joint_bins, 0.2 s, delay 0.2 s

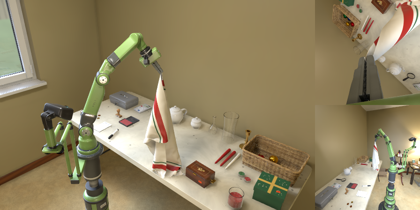R joints -10 17 32 -43 118 56, 441 67 652, 57 5 -82, -82 -4 -58, 2. Camera 363 -1301 1153, 3 89 -45, 100 -4 0

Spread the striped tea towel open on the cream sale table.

113 139 130 120 143 136 8
